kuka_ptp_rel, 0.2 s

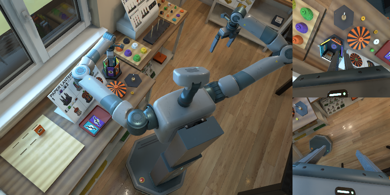R joints 13 112 12 119 -58 100 -148, 360 -484 475, 0 0 -100, 0 -100 0, 128. L joints 85 28 -88 79 -94 89 -55, 701 163 190, 0 0 -100, -96 30 0, 18. Torso joints 734. Base. Camera -291 456 1490, 42 -28 -87, -41 -91 9

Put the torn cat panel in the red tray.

R: PTP_REL {A1 0.09, A2 -0.04, A3 -0.03, A4 0.03, A5 0.00, A6 0.04, A7 0.02}
L: PTP_REL {A1 0.08, A2 -0.90, A3 0.28, A4 -0.56, A5 -0.03, A6 0.37, A7 8.60}
L: GRIP(21.8)
